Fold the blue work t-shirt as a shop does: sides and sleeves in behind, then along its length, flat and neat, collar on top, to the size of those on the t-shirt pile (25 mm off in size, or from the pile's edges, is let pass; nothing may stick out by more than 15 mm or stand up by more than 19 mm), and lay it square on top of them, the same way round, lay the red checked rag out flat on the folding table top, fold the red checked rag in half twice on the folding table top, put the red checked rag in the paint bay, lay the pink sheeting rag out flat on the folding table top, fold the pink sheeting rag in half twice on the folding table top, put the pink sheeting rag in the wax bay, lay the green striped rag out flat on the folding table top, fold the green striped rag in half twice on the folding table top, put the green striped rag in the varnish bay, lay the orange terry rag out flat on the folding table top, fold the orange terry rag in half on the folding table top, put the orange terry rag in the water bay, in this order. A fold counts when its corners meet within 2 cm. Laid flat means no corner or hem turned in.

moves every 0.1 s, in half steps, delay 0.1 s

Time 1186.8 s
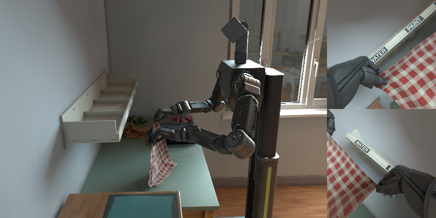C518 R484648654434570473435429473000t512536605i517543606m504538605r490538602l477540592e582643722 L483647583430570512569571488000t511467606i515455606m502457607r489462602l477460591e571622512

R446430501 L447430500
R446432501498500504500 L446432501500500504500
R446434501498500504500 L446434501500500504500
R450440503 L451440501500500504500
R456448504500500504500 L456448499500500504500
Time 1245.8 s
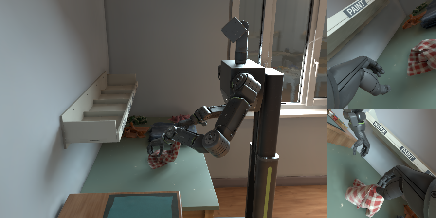C518 R518670655457590490413455480000t514536602i517549604m503548604r490545602l477546592e616647711 L485681609481598511583522449030t513482605i518439605m504439605r490439602l476438592e556631529

R454416490495496520500 L511484459507506510500
R452416489495496520500 L511486461507506510500
R452414489495496520500 L511488463505506509500
R452412489495496520500 L512488466505506509500
R457408489495496520500e431506505 L510490469505506509500
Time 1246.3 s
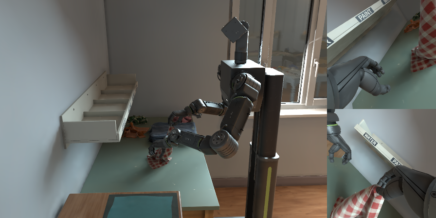C518 R507653653446583486420444479000t514536602i517549604m503548604r490545602l477546592e604650711 L487678600475596516579529447030t513482605i518439605m504439605r490439602l476438592e561627521

R459406489493494519500e431504505 L511490472506504507500
R462408491493494521500e432500504 L512490475506504507500
R462410491494494522500e436500499 L513490477506504507500
R465410490494496522500e436498499 L511490476506504507500
R467408491494494522500e435496498 L511490476506504507500
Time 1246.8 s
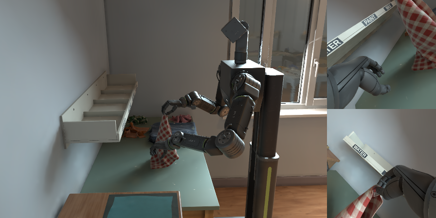C518 R498634650435574481430432478000t514536602i517549604m503548604r490545602l477546592e590650711 L489676595471593520576536446030t513482605i518439605m504439605r490439602l476438592e566625516

R468408492493494521500e435494496 L509492480504504506500
R471410491493494521500e436492495 L510492483504504506500
R473416492493494521500 L508492488505504504500
R477424492493496519500 L509494491505504504500
R483440494495496515500 L508494493
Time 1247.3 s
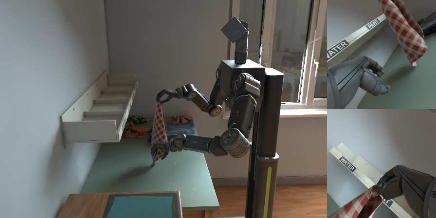C518 R491614648426562474442421479000t514536602i517549604m503548604r490545602l477546592e577648710 L490674591467591525573541445030t513482605i518439605m504439605r490439602l476438592e569622513

R488456497 L507496494501502503500
R494474499499498506500
hold
hold
R502498501499500502500
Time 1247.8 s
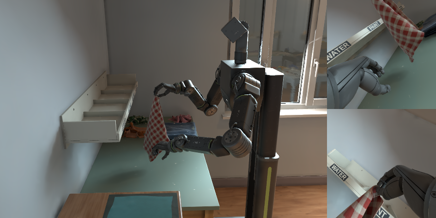C518 R489608647423558472446419480000t514536602i517549604m503548604r490545602l477546592e573647710 L491673590467591525572542444030t513482605i518439605m504439605r490439602l476438592e570622513

hold
hold
hold
hold
hold
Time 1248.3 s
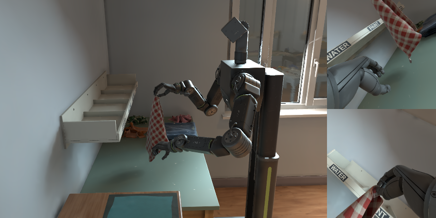C518 R488608647423558472446418480000t514536602i517549604m503548604r490545602l477546592e573648709 L491674590467591525572542444030t513482605i518439605m504439605r490439602l476438592e570622513

R505498503
hold
hold
hold
hold
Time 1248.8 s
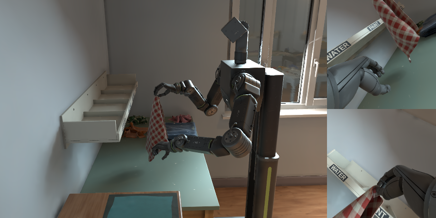C518 R489608647423558472446418480000t514536602i517549604m503548604r490545602l477546592e574648710 L491673590467591525572542444030t513482605i518439605m504439605r490439602l476438592e570622513

hold
hold
hold
hold
hold
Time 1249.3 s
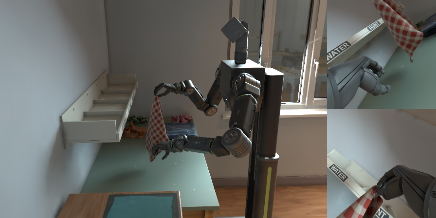C518 R489608647423558472446418480000t514536602i517549604m503548604r490545602l477546592e574648710 L491673590467591525572542444030t513482605i518439605m504439605r490439602l476438592e570622513

hold
hold
hold
hold
hold
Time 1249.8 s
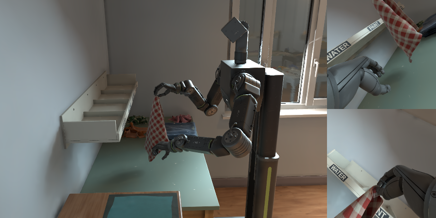C518 R489608647423558472446418480000t514536602i517549604m503548604r490545602l477546592e574648710 L491674590467591525572542444030t513482605i518439605m504439605r490439602l476438592e570622513

hold
hold
hold
hold
hold
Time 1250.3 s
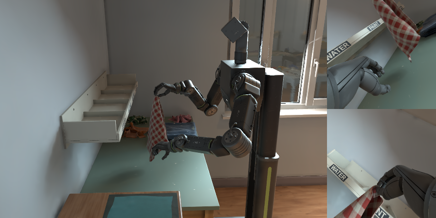C518 R489608647423558472446418480000t514536602i517549604m503548604r490545602l477546592e574648710 L491674590467591525572542444030t513482605i518439605m504439605r490439602l476438592e570622513

hold
hold
hold
hold
hold
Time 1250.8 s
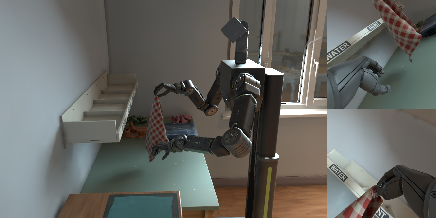C518 R489608647423558472446418480000t514536602i517549604m503548604r490545602l477546592e574648710 L491674590467591525572542444030t513482605i518439605m504439605r490439602l476438592e570622513

hold
hold
hold
hold
hold
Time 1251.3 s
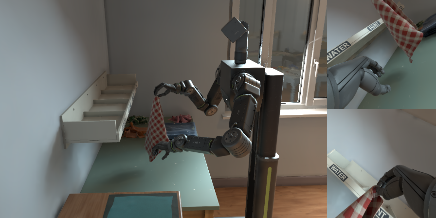C518 R489608647423558472446418480000t514536602i517549604m503548604r490545602l477546592e574648710 L491674590467591525572542444030t513482605i518439605m504439605r490439602l476438592e570622513

hold
hold
hold
hold
hold
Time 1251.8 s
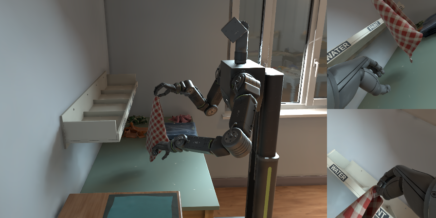C518 R489608647423558472446418480000t514536602i517549604m503548604r490545602l477546592e574648710 L491674590467591525572542444030t513482605i518439605m504439605r490439602l476438592e570622513

hold
hold
hold
hold
hold
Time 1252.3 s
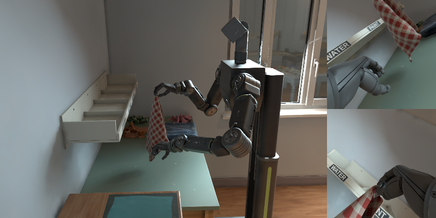C518 R489608647423558472446418480000t514536602i517549604m503548604r490545602l477546592e574648710 L491674590467591525572542444030t513482605i518439605m504439605r490439602l476438592e570622513

hold
hold
hold
Le490490498
Le478476494
Le467464491
